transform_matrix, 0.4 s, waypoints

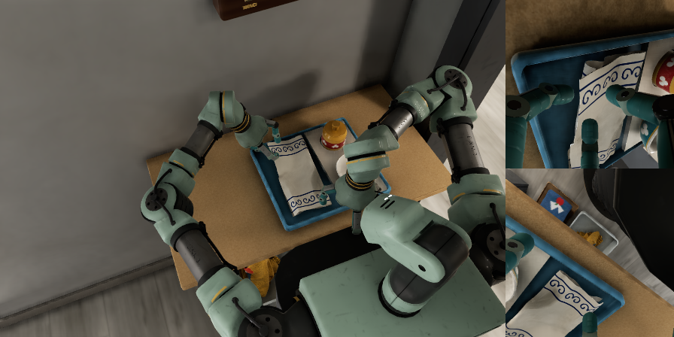R 279 -84 115, -1 0 -100, -17 99 0, 118, tips 0 -67 147, 58 33 147, -58 33 147. L 566 4 60, -9 -50 -86, 50 -77 40, 37, tips 0 27 146, 23 -13 146, -23 -13 147. Base. Camera -74 246 1006, 53 -15 -84, -35 -94 -5
right matrix: -0.986 -0.168 -0.009 0.279 -0.168 0.986 -0.004 -0.084 0.010 -0.002 -1.000 0.115; gripper: 0.118; thumb: 0.000 -0.067 0.147; index: 0.058 0.033 0.147; middle: -0.058 0.033 0.147
left matrix: 0.863 0.498 -0.087 0.566 0.395 -0.771 -0.500 0.004 -0.315 0.397 -0.862 0.060; gripper: 0.037; thumb: 0.000 0.027 0.146; index: 0.023 -0.013 0.146; middle: -0.023 -0.013 0.147
base: 0.000 0.000 0.000

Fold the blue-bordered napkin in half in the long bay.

right matrix: -0.986 -0.168 -0.009 0.279 -0.168 0.986 -0.005 -0.083 0.010 -0.003 -1.000 0.115; middle: -0.058 0.034 0.147
left matrix: 0.862 0.500 -0.085 0.567 0.398 -0.771 -0.498 0.003 -0.315 0.395 -0.863 0.055; thumb: 0.000 0.027 0.147; middle: -0.023 -0.013 0.146
base: 0.000 0.001 0.000
